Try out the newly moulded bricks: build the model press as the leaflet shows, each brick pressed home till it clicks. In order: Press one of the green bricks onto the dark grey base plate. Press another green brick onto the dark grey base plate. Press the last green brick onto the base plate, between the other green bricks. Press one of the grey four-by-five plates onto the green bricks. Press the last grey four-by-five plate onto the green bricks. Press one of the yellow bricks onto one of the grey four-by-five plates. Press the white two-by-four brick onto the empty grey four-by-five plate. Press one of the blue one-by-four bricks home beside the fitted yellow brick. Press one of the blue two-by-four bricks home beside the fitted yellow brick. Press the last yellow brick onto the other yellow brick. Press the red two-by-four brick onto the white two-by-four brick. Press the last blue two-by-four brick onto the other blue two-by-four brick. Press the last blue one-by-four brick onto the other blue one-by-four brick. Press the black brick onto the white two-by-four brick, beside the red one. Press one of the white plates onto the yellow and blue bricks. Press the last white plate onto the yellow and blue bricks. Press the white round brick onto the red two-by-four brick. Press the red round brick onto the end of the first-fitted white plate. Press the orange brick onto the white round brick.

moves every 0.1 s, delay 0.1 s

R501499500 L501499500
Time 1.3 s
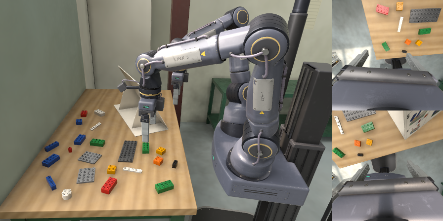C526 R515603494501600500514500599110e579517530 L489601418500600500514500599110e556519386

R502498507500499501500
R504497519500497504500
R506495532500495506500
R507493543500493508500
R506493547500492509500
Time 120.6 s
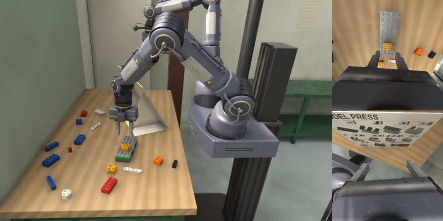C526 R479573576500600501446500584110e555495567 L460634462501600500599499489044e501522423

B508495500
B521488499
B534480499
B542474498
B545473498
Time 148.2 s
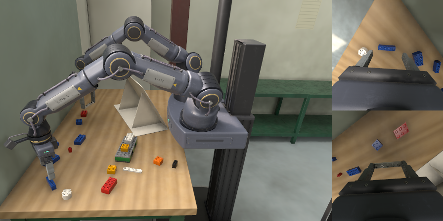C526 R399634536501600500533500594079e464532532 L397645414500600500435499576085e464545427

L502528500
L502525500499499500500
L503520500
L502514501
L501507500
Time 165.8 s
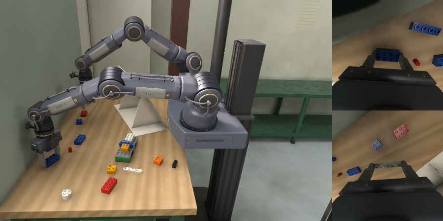C526 R399634536501600500533500594079e464532532 L384660447500600501537500593063e456568441

L503476500500505501500
L507481501499510500500
L512484502500514499500
L519485503500516499500
L526487502500517500500
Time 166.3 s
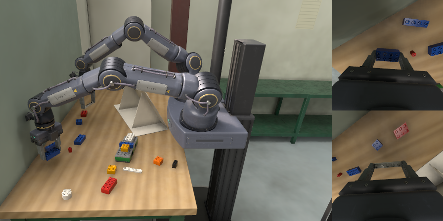C526 R398635536501600500533500594079e464532532 L387649447500600500551500586063e458554439

L531488502500517500500
L535490503500517500500
L539492503500517500500
L542493504500517499500e516472486
L543494503500517499500e516475487
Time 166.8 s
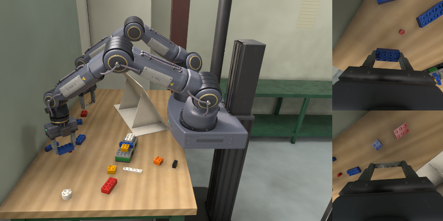C526 R399634536501600500533500594079e464532532 L405645449499600500575500566063e466537432

L542496502500516500500e516478490
L542497502500517500500e516480491
L541497504500517499500
L539499505500516499500
L543500505500517500500
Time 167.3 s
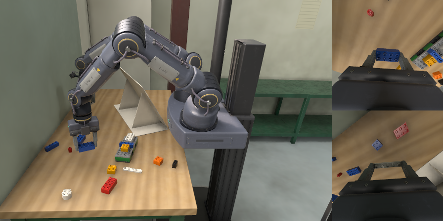C526 R399634536501600500533500594079e464532532 L424643450500600500590500543063e473527429

L547500504500517500500
L549500503500516500500
L550501503500517499500
L545503503500517499500
L538505502499516500500
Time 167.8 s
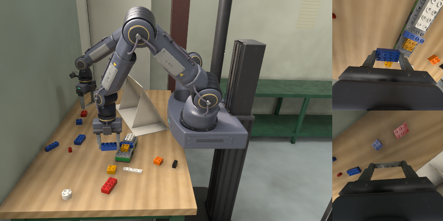C526 R399634536501600500533500594079e464532532 L450644453500600500599500511063e482518428

L527505501500515500500
L515505501500513500500
L507509501500508499500
L503512500
L501509500
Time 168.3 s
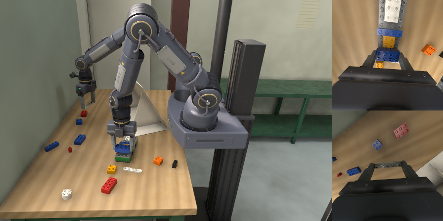C526 R399634536500600500533500594079e464532532 L460647453500600500599500490063e482517429

L500503500500500501500
hold
hold
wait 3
L500500501
hold
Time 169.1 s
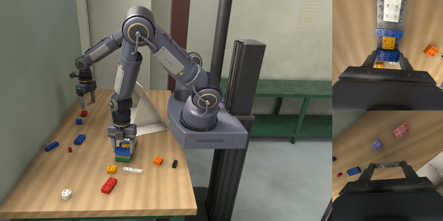C526 R399634536501600500533500594079e464532532 L460650453500600500599500490063e480519431

hold
L501499500
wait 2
L502500501
L502500502
hold
L501500501
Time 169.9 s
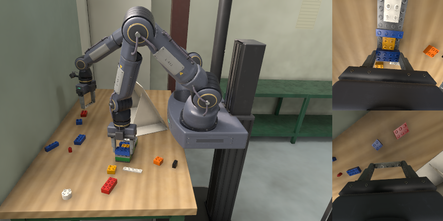C526 R399634536501600500533500594079e464532532 L460650453500600500599500490063e480519431

L501501500
hold
hold
L500500501
hold
L501501501
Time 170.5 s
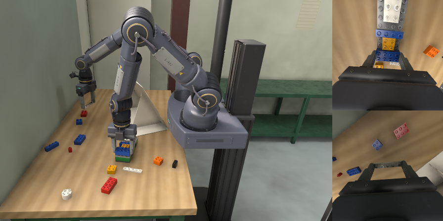C526 R399634536501600500533500594079e464532532 L459650454500600500599500490063e479519431

hold
hold
L501500501
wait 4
L501502501
L501505501
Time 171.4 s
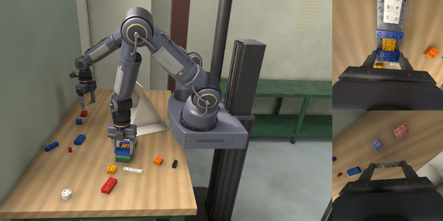C526 R399634536501600500533500594079e464532532 L460651454500600500599500490063e479520432

L501507501
L501509501
L501509501
L501508501
L501509501
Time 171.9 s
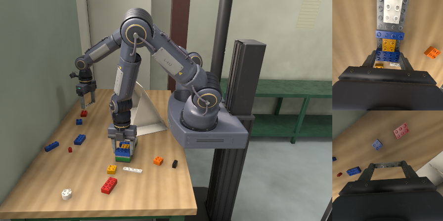C526 R399634536500600500533500594079e464532532 L460652454500600500599500490063e478520432

L501510501
hold
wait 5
L501498501
L501497501500500500514
L502497501500500500513
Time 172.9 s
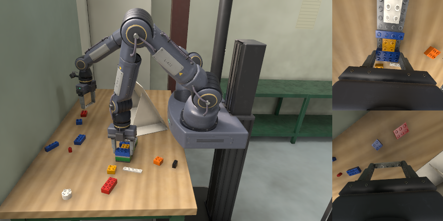C526 R398635536501600500533500594079e464532532 L459651454500600500599500490063e478520432

L502498501
hold
hold
hold
L501498500
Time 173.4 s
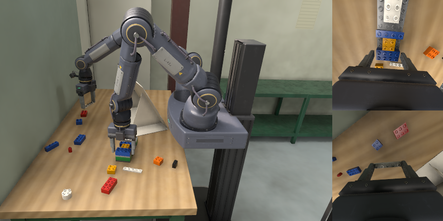C526 R399634536500600500533500594079e464532532 L460651454500600500599500490076e479520432

L501494500
L502489500
L502485501
L501485500
L501490500
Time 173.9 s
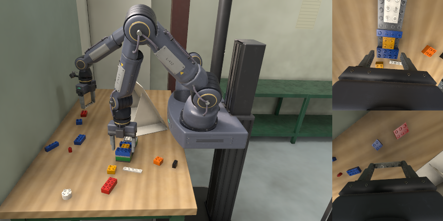C526 R399634536501600500533500594079e464532532 L460647454500600500599500490076e482517430

hold
hold
hold
L494500486500499500495
L488501472500498500481
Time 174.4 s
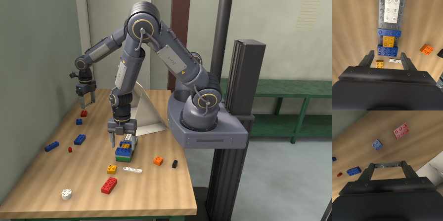C526 R399634536501600500533500594079e464532532 L460644454500600500599500490076e484516429

L485502466500497500500
L485504469500497500471
L486513472500497501500
L489520476500497501500
L494516486
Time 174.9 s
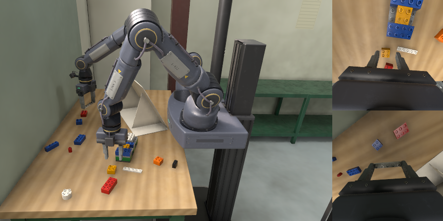C526 R399634536500600500533500594079e464532532 L452650436500600500600500496047e483522417

L498505495499499500500
hold
hold
hold
hold
L500506500
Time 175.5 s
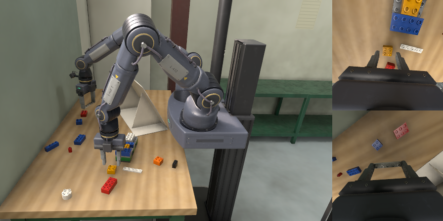C526 R399634536500600500533500594079e464532532 L451651435500600500600500497047e482523417

L500512499501499500500
L500515499
L500514499
L501511500500500501500
L501507499
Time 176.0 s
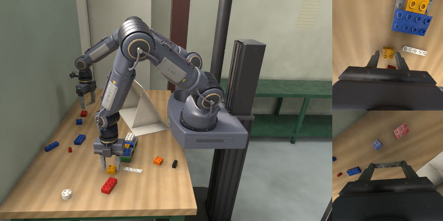C526 R399634536501600500533500594079e464532532 L451657434500600501600500497047e479528417

L501503500
L501501500
hold
L501499500500500500460
L501499500500500500460
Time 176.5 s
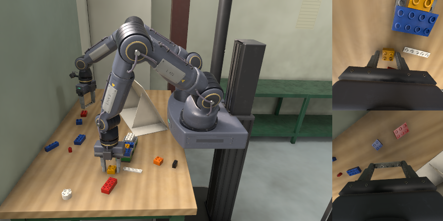C526 R399634536501600500533500594079e464532532 L451659434500600501600500497047e477529417

L501499501500500500460
L501499501500500500462
hold
hold
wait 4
L501490500
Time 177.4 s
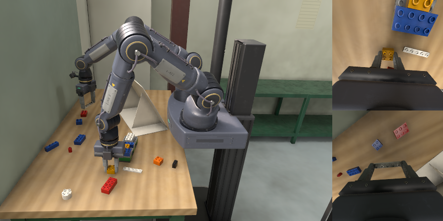C526 R399634536501600500533500594079e464532532 L451659434500600501600500497030e478529417

L501481500
L501472501
L502469503
L505471511499501500500
L509476520499502500500
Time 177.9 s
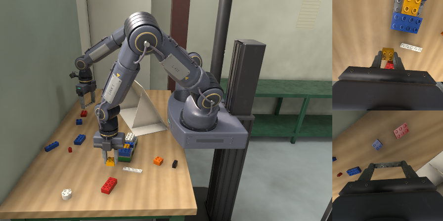C526 R399634536501600500533500594079e464532532 L451648435500600501600500497030e484522416

L512485527499503500500
L514492530500503499500
L515497532500503499500
L514499533500503500500
L513501533
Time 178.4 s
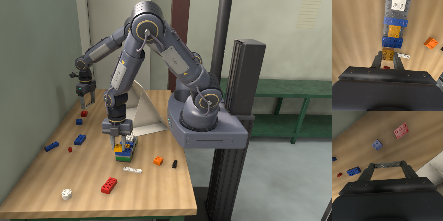C526 R399634536501600500533500594079e464532532 L457642451500600499600500492030e486515426

L511502531501502500500
L509503523
L507503516
L505502508
L502500503
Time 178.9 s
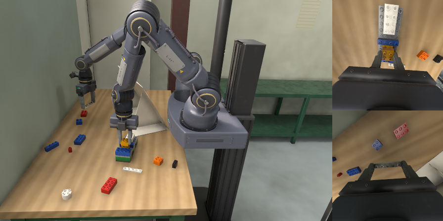C526 R399634536501600500533500594079e464532532 L461644462500600500600500490030e483515433

hold
hold
L499501500
L498503500500501501500
L498503500
L500502501
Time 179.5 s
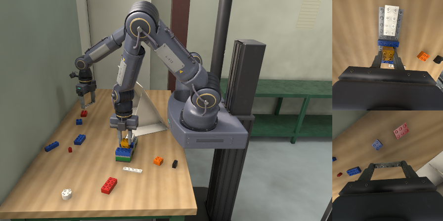C526 R399634536501600500533500594079e464532532 L460644462500600500599500490030e482516434

hold
hold
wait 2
L501500500
L502501500
hold
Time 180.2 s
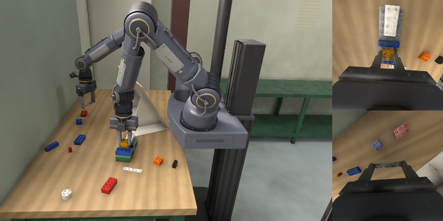C526 R399634536501600500533500594079e464532532 L460645462499600500599501489030e481516435

hold
L501500500
hold
L501501500
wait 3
L502500499
hold
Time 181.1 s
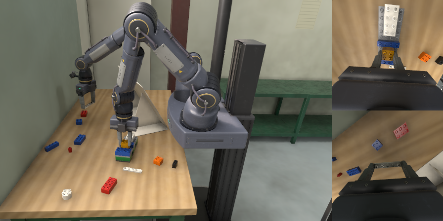C526 R399634536501600500533500594079e464532532 L460646462499600500599501489030e481516435

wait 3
L501502500
L501505500
L501506500
L501506500
L501505500
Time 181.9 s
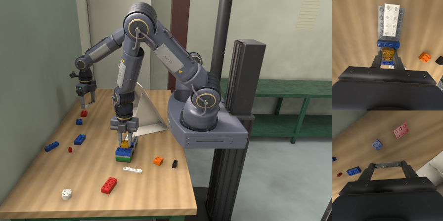C526 R399634536500600500533500594079e464532532 L461646462499600500599501489030e480517435

L501506500
L501507500
hold
L501508500
hold
L501507500
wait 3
L501498501
L501497501500500500514
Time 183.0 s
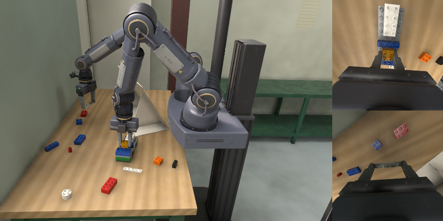C526 R399635536500600500533500594079e464532532 L461646462500600500599501489030e480517435

hold
L502498501
hold
hold
hold
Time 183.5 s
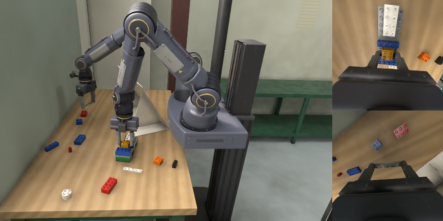C526 R399634536501600500533500594079e464532532 L461646462500600500599500489044e481516435

L500498500
L501494500
L502489500
L502485500
L500484500
L501489500
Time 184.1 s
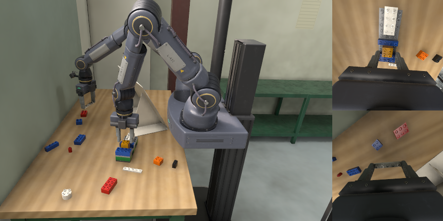C526 R399634536501600500533500594079e464532532 L461640462499600500599501489044e485513433

hold
hold
hold
L499500491500501500500
L497501481500502500500
L495501469500503500500
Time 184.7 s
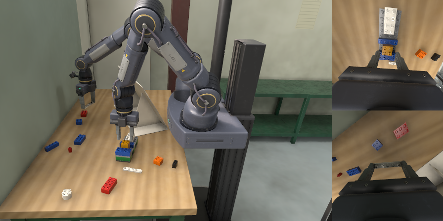C526 R399634536501600500533500594079e464532532 L461639459500600500599500488044e487513429

L494502462500504500505
L493504458499505500500
L492506459499505500500
L493507461500504500500
L495508462500504500500
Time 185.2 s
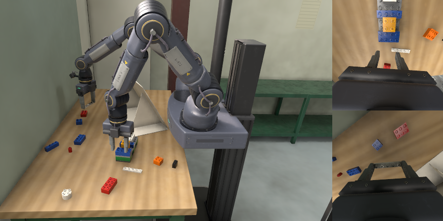C526 R399634536500600500533500594079e464532532 L457641441500600500598500481049e490515419

L495509461499504500500
L495511461499504500500
L495513465500504500500
L495515471500504500503
L496513478500503500500
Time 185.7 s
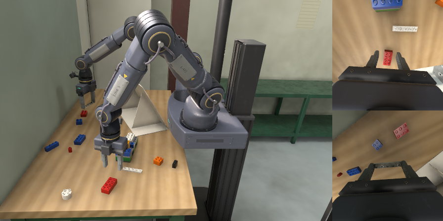C526 R399634536500600500533500594079e464532532 L455647421501600500597499474049e492521407

L498510484500502501500
L500505492499501501496
hold
hold
L501499501500500500505
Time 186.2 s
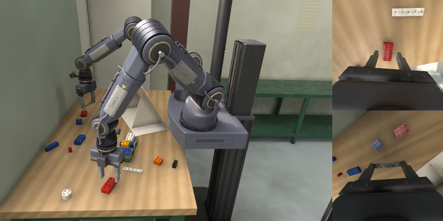C526 R399634536500600500533500594079e464532532 L454651414500600500596500471052e491525403

hold
hold
hold
L501506501
L501513501
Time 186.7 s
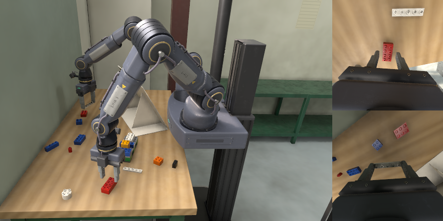C526 R399634536500600500533500594079e464532532 L454652414500600500596500471047e491526403

L501515501
L501512500
L501509500
L501506500
L501503500
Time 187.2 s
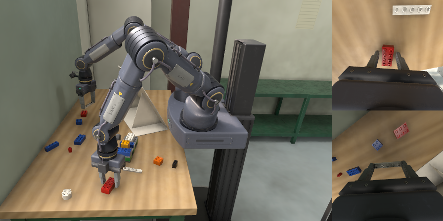C526 R399634536501600500533500594079e464532532 L454658414500600500596500471047e487530403

hold
hold
L501499501500499500460
L501499501500499500460
L501499501500500500460
hold
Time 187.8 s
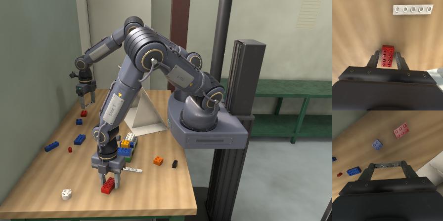C526 R399634536501600500533500594079e464532532 L454659414500600500596500472047e487530403

L501499500500500500460
hold
hold
hold
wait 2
L502490501
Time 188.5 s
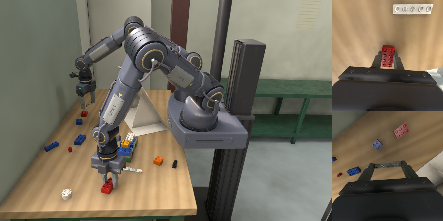C526 R399634536501600500533500594079e464532532 L454659414500600500596500472030e487530403

L503480501
L503472504
L502470509500499501500
L503473520500498500500
L505477531500497500500
